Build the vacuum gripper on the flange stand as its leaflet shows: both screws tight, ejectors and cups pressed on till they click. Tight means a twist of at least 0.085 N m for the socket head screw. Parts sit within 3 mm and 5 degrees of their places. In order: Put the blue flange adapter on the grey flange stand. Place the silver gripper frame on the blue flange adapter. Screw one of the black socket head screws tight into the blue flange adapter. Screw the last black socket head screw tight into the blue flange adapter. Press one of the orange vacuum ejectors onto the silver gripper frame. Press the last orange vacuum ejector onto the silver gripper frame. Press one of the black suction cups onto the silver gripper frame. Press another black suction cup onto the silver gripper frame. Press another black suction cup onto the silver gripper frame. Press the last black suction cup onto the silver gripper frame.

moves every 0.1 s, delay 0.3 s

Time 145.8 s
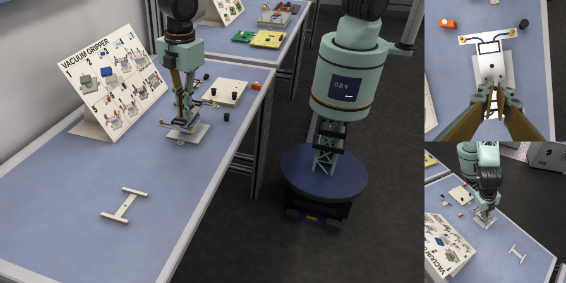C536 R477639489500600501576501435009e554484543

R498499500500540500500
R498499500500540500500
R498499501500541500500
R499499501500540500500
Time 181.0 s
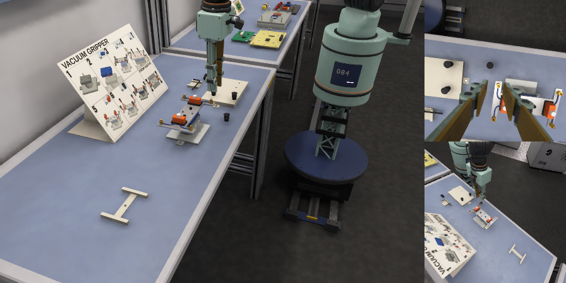C536 R505627514500600500465500406037e579474575

R506540501
R502530500
R501518499
hold
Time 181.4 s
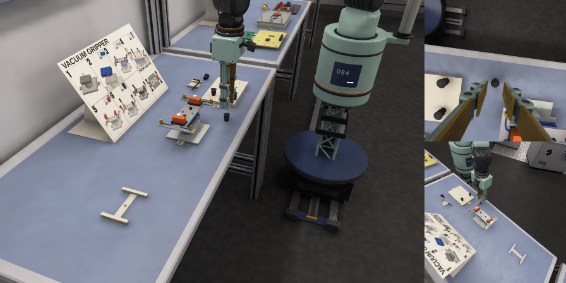C536 R514646515501600501465501406037e579478571

R500500500
hold
hold
R500506500500501499500
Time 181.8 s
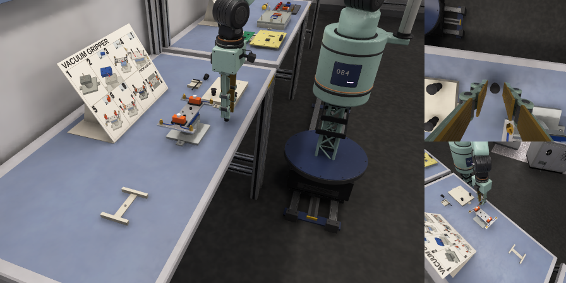C536 R515652515501600501465501406037e576483568

R499512501
R498514501
R499511500
R499507500
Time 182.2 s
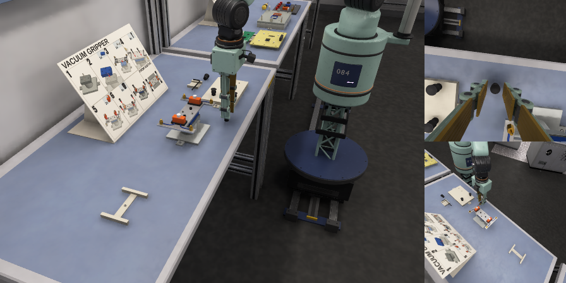C536 R514654515502600501464501407037e575483568

hold
R500500500
R500500500500500501463
hold
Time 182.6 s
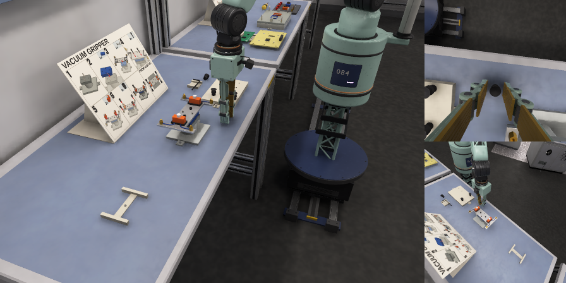C536 R514658515502600501464502407037e573486566

hold
hold
hold
hold
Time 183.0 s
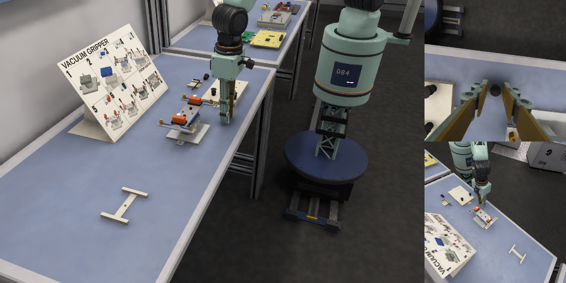C536 R514658515501600501464501407028e574486566

R500499500
R499493500
R499486499
R500482499
R500483500
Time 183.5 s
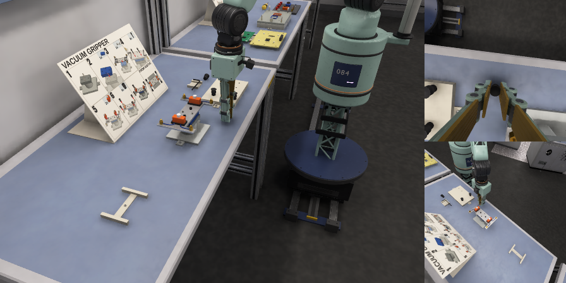C536 R514658515501600501464501407020e574486566

R500489500501500499500
R500496500
hold
hold
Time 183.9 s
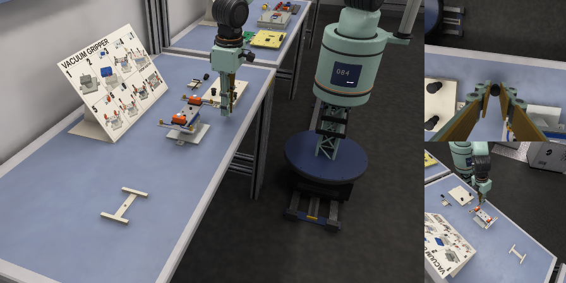C536 R514651515501600501464501407020e576482568

hold
hold
R499490497
R498479494500499500500
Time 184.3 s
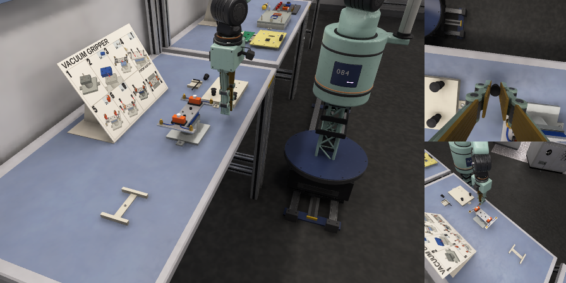C536 R514650515502600501464502407020e576482568

R495466490500498500500
R491460485500497500500
R486455478501496500500
R483456472501497500500
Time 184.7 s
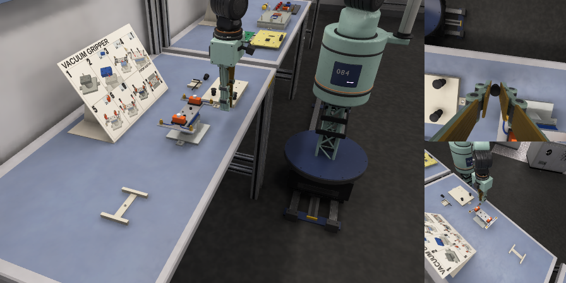C536 R513644513501600501465501406020e578480569

R479460467501497499500
R475465464500497500500
R473475462500497500500
R473484462499497500500
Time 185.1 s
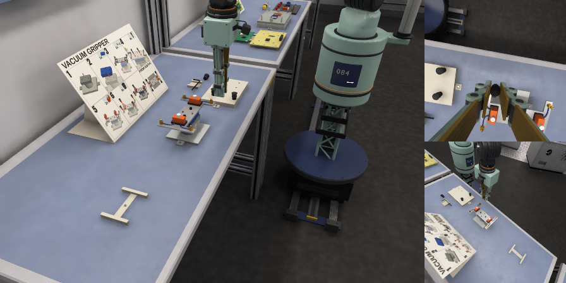C536 R507624503501600502470502405020e581477569

R474493463499497501500
R476499465499497501500
R478510467499497502500
R479521471499496501500
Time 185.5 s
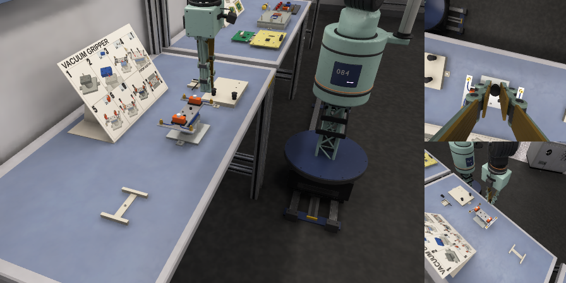C536 R495613487503600503474504403020e576488562

R484533477499496501500
R489540483499497501500
R495536490
R498525496498499502500
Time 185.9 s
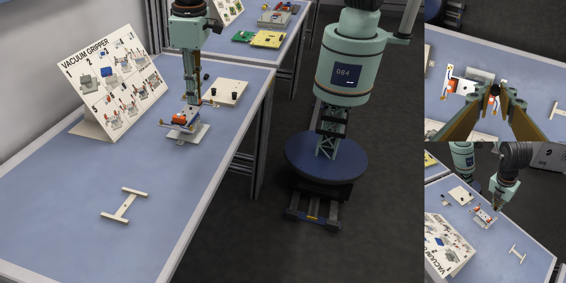C536 R486618474503600504480505402020e569506552

R499512500
R499504500
hold
hold
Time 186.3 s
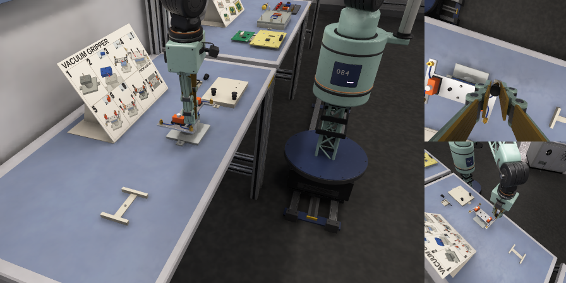C536 R484631470502600504482504402020e565518547

R500502499
R500505498501500500500
R500506498
R500506500
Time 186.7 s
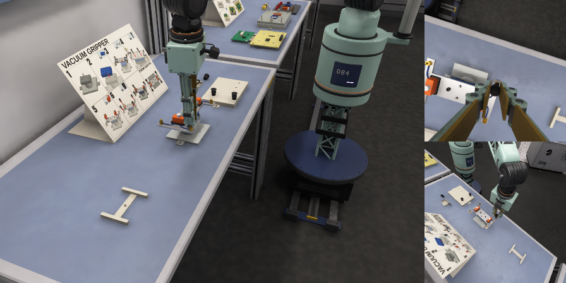C536 R484632470501600503482503402020e565516548

R500507500
R500508500
R500511500
R500508501
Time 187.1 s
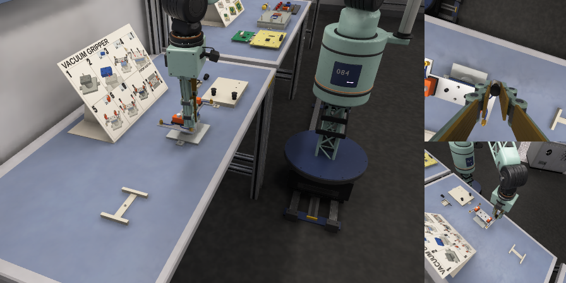C536 R484634470501600504482504402020e565519547

hold
hold
R501505501
R501503500
hold
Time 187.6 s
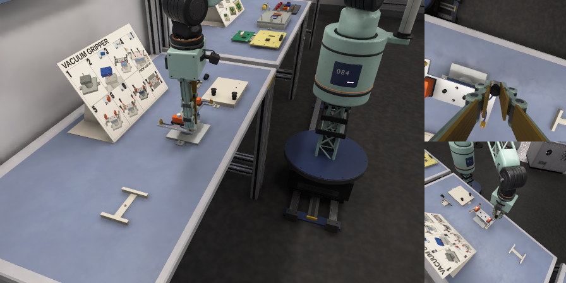C536 R484635469501600503482504402020e565519547

hold
R500503501500500499515
R500503501500500499512
hold
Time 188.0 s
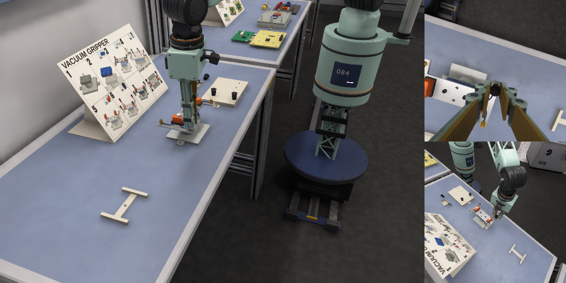C536 R484635469501600503482504402020e565519547

hold
R500493500
R500483499
R501478502500499500500
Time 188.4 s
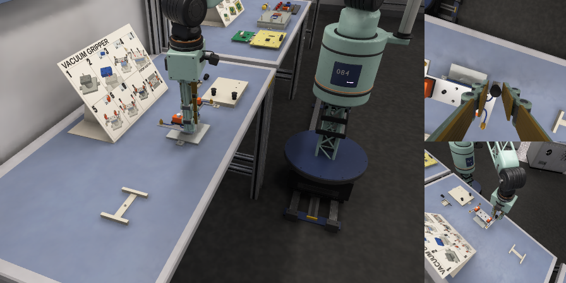C536 R484636470502600503482504402032e565520547

R503480506500497500500
R507485513500496500505
R512490521500494500500
R515495529500493500500
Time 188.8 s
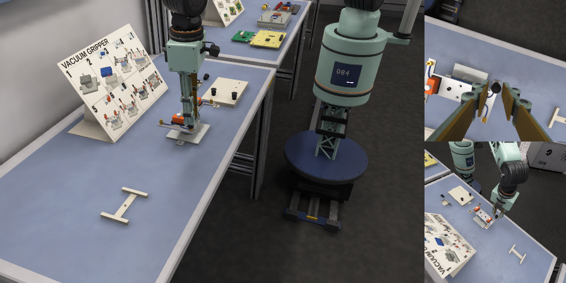C536 R484629470502600503484504401032e566517548

R515498535500493499500
R516500539500492499500
R518503541501492499500
R521504544501492499500
